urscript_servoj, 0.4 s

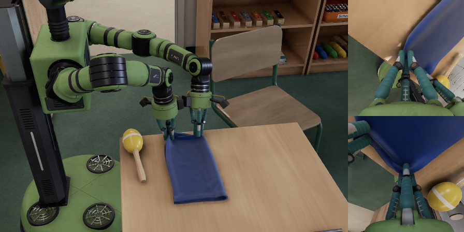R joints -37 134 31 129 101 -59 76, 393 -244 23, 10 -8 -99, -22 -97 6, 12. L joints 88 -22 -85 35 -78 73 47, 496 -245 26, -8 -43 -90, -12 -89 44, 8. Torso joints 471. Camera 278 -1255 874, 10 79 -60, 99 -13 0
servoj([-0.6495, 2.3448, 0.5338, 2.2571, 1.7681, -1.0333, 1.3260]) # right
rq_move(225) # right
servoj([1.5430, -0.3883, -1.4789, 0.6143, -1.3546, 1.2798, 0.8226]) # left
rq_move(234) # left
set_torso([0.471])

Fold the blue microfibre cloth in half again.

servoj([-0.5560, 2.3333, 0.5793, 2.2126, 1.9158, -1.1410, 1.2340]) # right
rq_move(241) # right
servoj([1.6299, -0.3971, -1.4429, 0.6041, -1.3314, 1.3333, 0.8410]) # left
rq_move(243) # left
